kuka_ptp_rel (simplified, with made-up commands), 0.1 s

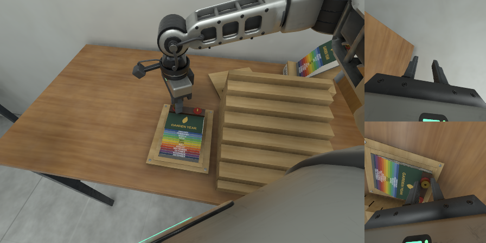R joints 92 39 -105 107 -93 77 -19, 418 -140 64, 0 0 -100, 100 -5 0, 28. L joints 110 66 -134 116 164 39 -154, 568 278 194, 96 -15 -23, 23 -4 97, 36. Torso joints 485. Base. Head -23 55. Camera 107 -28 447, 53 -22 -82, -39 -92 0

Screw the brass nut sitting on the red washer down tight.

R: PTP_REL {A1 -0.10, A2 0.10, A3 0.14, A4 0.03, A5 -0.06, A6 0.05, A7 -11.89}
L: PTP_REL {A1 0.03, A2 -0.03, A3 0.00, A4 0.01, A5 0.06, A6 0.02, A7 -0.03}
